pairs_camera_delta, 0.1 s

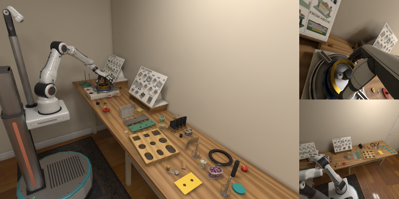R -494 -164 1878, 4 92 38, 100 -7 6, 131, tips 22 -32 167, 31 120 179, 5 120 180, -18 161 166, -40 158 138. Base. Camera 748, 5 -91 -41

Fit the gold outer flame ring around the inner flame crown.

position x=+0 y=+4 z=+1 rotation rx=+0.0 ry=-0.1 rz=+0.1 grip=-15 thumb thumb_x=-1 thumb_y=+6 thumb_z=+2 index index_x=-1 index_y=-12 index_z=-1 middle middle_x=+1 middle_y=-10 middle_z=-1 ring ring_x=+0 ring_y=+1 ring_z=+0 little little_x=+0 little_y=+0 little_z=+0 | base forward=+0 left=+0 turn_left=+0.0
